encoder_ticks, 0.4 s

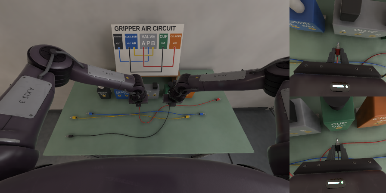R joints 89 34 -125 96 -45 -22 -30, 526 -165 58, 34 -1 -94, -2 -100 0, 15. L joints 90 10 -126 86 -50 -18 -11, 524 38 56, 34 1 -94, 4 -100 0, 15. Torso joints 850. Base. Head 0 56. Camera 130 -1 709, 56 0 -83, 0 -100 0
3061,2432,631,3141,1533,1797,1708,15,3069,2157,612,3028,1479,1845,1924,15,850,0,0,2048,2048,2680

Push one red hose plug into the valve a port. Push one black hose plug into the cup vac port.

3051,2436,639,3125,1542,1806,1673,0,3060,2161,617,3018,1488,1839,1887,0,849,0,0,2048,2048,2680
